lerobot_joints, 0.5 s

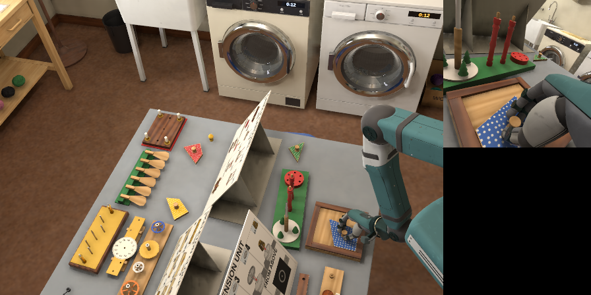R joints -17 98 111 -75 33, 377 111 848, 11 39 -91, 99 -14 5, 13, tips 15 33 124, 23 60 125, 6 62 125. Torso joints 951. Base. Camera -221 654 2218, 63 -18 -76, -39 -92 -10
{"j1.pos": -17.5, "j2.pos": 98.0, "j3.pos": 111.2, "j4.pos": -74.6, "j5.pos": 32.5, "grip.pos": 14, "thumb_x.pos": 15.1, "thumb_y.pos": 32.5, "thumb_z.pos": 124.1, "index_x.pos": 23.3, "index_y.pos": 60.2, "index_z.pos": 124.9, "middle_x.pos": 6.3, "middle_y.pos": 61.8, "middle_z.pos": 125.4, "t1.pos": 950.8, "forward.pos": 0.0, "left.pos": 0.0, "turn_left.pos": 0.0}

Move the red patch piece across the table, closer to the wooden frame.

{"j1.pos": -17.4, "j2.pos": 98.1, "j3.pos": 111.1, "j4.pos": -74.9, "j5.pos": 32.4, "grip.pos": 27, "thumb_x.pos": 15.1, "thumb_y.pos": 26.4, "thumb_z.pos": 124.1, "index_x.pos": 23.3, "index_y.pos": 67.3, "index_z.pos": 124.9, "middle_x.pos": 6.3, "middle_y.pos": 68.3, "middle_z.pos": 125.5, "t1.pos": 950.9, "forward.pos": 0.0, "left.pos": 0.0, "turn_left.pos": 0.0}
